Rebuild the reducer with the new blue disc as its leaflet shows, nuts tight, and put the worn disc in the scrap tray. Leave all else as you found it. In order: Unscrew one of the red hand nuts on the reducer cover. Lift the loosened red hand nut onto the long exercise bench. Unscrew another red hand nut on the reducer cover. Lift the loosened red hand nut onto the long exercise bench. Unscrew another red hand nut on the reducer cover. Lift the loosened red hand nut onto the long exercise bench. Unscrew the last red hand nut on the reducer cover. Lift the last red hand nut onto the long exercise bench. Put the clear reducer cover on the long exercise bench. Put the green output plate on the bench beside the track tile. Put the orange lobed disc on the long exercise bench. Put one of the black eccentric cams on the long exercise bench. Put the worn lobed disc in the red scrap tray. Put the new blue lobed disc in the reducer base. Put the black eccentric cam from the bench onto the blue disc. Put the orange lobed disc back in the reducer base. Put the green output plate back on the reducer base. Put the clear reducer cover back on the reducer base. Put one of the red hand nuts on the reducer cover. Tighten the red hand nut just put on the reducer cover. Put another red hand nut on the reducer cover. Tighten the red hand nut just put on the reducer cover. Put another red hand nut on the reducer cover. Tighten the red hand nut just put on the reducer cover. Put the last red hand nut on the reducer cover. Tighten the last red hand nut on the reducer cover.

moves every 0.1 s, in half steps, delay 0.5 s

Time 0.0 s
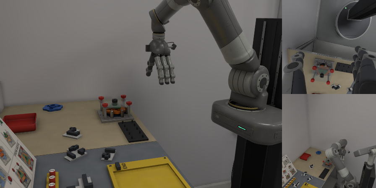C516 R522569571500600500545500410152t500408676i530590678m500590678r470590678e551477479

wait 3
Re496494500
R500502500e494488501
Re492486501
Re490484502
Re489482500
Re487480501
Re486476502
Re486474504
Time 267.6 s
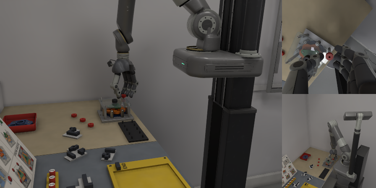C516 R481592573500600500558500581031t500472676i530526678m500526678r470526678e502433538

R501500502499388498500
R501500502500388500500
R501500502500388500500
R501500502500388500500
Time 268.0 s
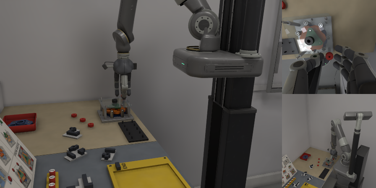C516 R481592573500600501474499597031t500472676i530526678m500526678r470526678e506430548

R500500503498388501500
R500500503499388498500
R500500503500388500500
R498500501500388500500
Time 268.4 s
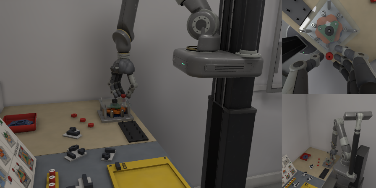C516 R481592573500600500405500533031t500472676i530526678m500526678r470526678e511430557

R500500500500390500500
R498500501500388500500
R498500501500388500500
R498500501500388500500
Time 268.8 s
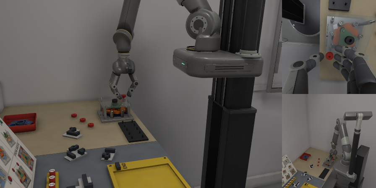C516 R481592574500600500414500449031t500472676i530526678m500526678r470526678e514430565

R499500498500388500500
R499500498500388500500
R499500498500388500500
R499500498500388500500
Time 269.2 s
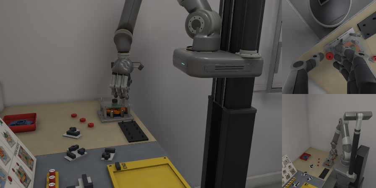C516 R481592574500600500473500404031t500472676i530526678m500526678r470526678e517431570

R499500498500392500500
R499500498500416500500
R499500498500446500500
R500500500500474500500
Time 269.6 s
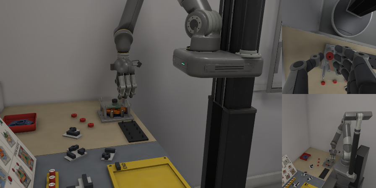C516 R481592574500600500565500424031t500472676i530526678m500526678r470526678e521433580

hold
hold
Rt500504500i500496500m500496500r500497500
R500500500500504500500t500512500i500488500m500489500r500489500
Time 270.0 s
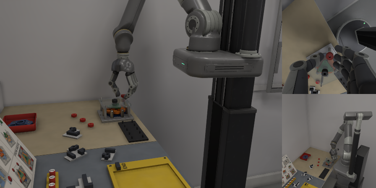C516 R480592573500600500598500478031t500472676i530526678m500526678r470526678e524435585

R500500500500508500500i500488500m500489500
R500500500500512500500t500500499i500501499m500500499r500502500
R498500501500528500500t500500498i500503499m500499498r500504500
R498502501500550500500t500505496i500502498m500496497r500503499
R500500500498578501500t500508496i500498498r500498498
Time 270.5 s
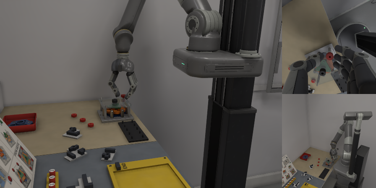C516 R480592573500600500598500481028t500473676i530524678m500525678r470524678e524435586

R500500500500600500500i500498499r500497499
R502500499500608500500t500507498i500497500m500493498r500497499
R502498499500610500500
R502498499500612500500r500498500
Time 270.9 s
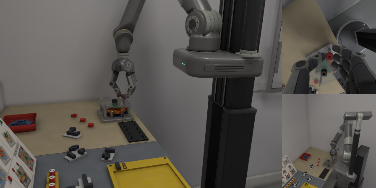C516 R481592574500600500595500469023t500477676i530519678m500524678r470521678e524435585

R502500499500612500500
R502500499500610500500t500507498i500499500m500492498
R500498497500610500500r500499500
R500498497500610500500i500499500
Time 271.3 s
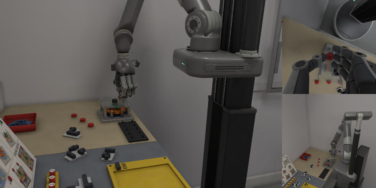C516 R481592574500600500553500415020t500480674i530518676m500524678r470519676e521433579

R499500498500610500500t500508498i500499500m500492498r500499500
R499500498500610500500r500499500
R499500498500610500500i500499500m500491498
R499500498500612500500i500499500r500499500
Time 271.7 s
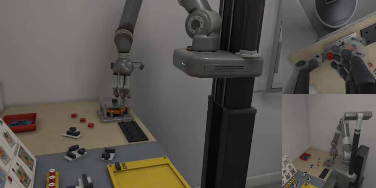C516 R481592574500600500470500405020t500481674i530516676m500523678r470517676e517431571

R497500500500612500500t500508497r500499500
R497500500500610500500i500499500m500490498
R497500500500610500500t500509497i500499500r500499500
R497500500500610500500m500490497
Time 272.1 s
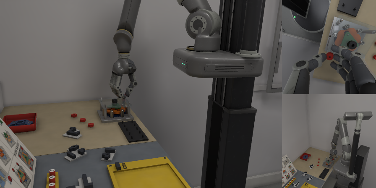C516 R482592573500600500409500459019t500481675i530515676m500523678r470516676e514430564

R497500500500610500500
R497502500500612500500i500499500r500499500
R498502501500610500500
R498500501500610500500
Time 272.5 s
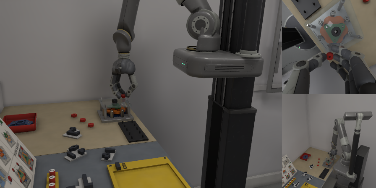C516 R482592573500600500409500542019t500481675i530514676m500523678r470515676e511430557

R498500501500610500500
R498502501500610500500
R498502501502610499500
R500500503502610499500
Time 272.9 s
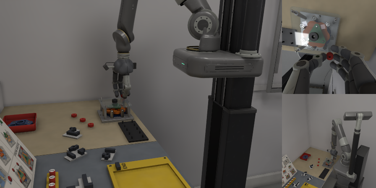C516 R481592572500600500483500599019t500481675i530513676m500523679r470514676e506431548

R500500503500610500500
R501502502500610500500
R501502502500610500500
R501500502500610500500
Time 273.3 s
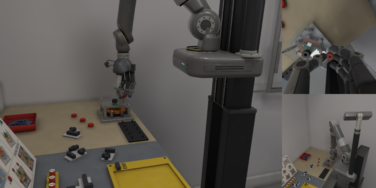C516 R480592573500600500563501578019t500481675i530512676m500523679r470514676e502433538

R501500502500610500500e482526452
R503502500499610498500
R503502500499606498500m500488497
R502500499502582499500
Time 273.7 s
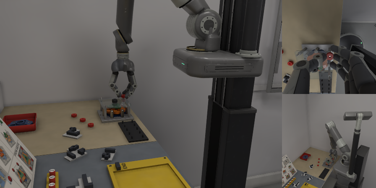C516 R480592573500600500599500514019t500481675i530512676m500523679r470514676e499436530

R502500499502554499500
R502502499500528500500
R499502498
hold
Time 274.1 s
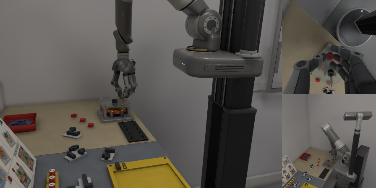C516 R480592574500600499569500427019t500481675i530512676m500523679r470514676e493444517

hold
R499500498500496500500t500505499m500494498
R499500498500494500500t500501500m500500501
R499500498500486500500t500499500i500502500m500502500r500502500
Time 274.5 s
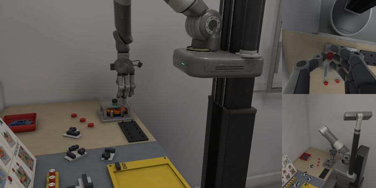C516 R481592574500600500539500408019t500481675i530512676m500523679r470514676e492446513

R499500498500470500500t500497500i500503500m500503500r500503500
R499502498500434500500t500496499i500505500m500504499r500505500e512476535
R499502498500402500500t500494500i500509501m500504500r500508501
R500500500500390500500t500493500i500509501m500501499r500508501
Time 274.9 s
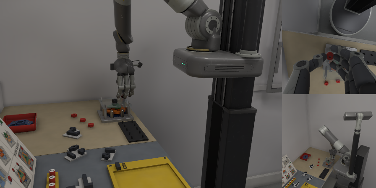C516 R481592574500600500540500408019t500481675i530512676m500523679r470514676e492446513

R499498498500388500500t500495500i500508501m500499499r500506501
R500498497500386500500t500497500i500505501r500504501
R502498499500386500500
R502500499500388500500r500502501
